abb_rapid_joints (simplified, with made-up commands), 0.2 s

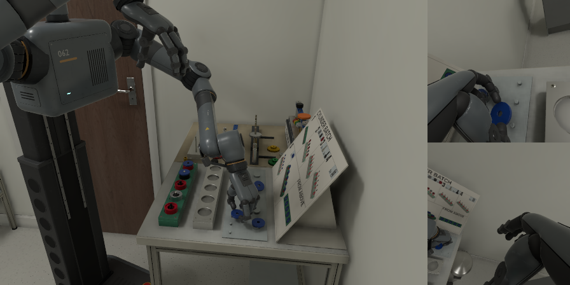R joints 83 66 -40 114 -103 102 -118, 469 -86 488, 0 0 -100, 100 0 0, 96, tips 17 -13 122, 29 106 123, 6 107 125, -18 107 121. L joints 52 38 -79 82 47 -41 39, 611 57 19, -13 2 -99, -86 49 13, 19, tips 17 -21 108, 26 -70 109, 6 -44 71, -13 -40 63. Torso joints 791. Base. Camera 902 -687 645, -41 81 -43, 89 45 0
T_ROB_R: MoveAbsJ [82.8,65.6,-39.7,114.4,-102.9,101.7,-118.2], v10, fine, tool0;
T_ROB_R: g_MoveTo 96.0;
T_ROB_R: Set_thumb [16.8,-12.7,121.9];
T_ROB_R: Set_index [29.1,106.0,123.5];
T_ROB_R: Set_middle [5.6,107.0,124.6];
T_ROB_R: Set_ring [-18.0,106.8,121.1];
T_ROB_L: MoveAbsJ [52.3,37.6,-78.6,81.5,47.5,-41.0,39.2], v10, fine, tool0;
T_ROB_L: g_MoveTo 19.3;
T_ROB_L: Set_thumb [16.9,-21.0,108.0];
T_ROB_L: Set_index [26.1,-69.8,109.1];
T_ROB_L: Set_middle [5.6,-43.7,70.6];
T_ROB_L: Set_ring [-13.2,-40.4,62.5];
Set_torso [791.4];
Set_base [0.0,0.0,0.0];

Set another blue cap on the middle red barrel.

T_ROB_L: MoveAbsJ [53.0,40.0,-76.8,86.2,46.5,-44.8,42.4], v150, fine, tool0;
T_ROB_L: g_MoveTo 4.5;
T_ROB_L: Set_thumb [17.9,-29.5,105.5];
T_ROB_L: Set_index [25.1,-60.9,106.1];
T_ROB_L: Set_middle [5.6,-43.7,69.4];
T_ROB_L: Set_ring [-13.1,-40.4,62.3];
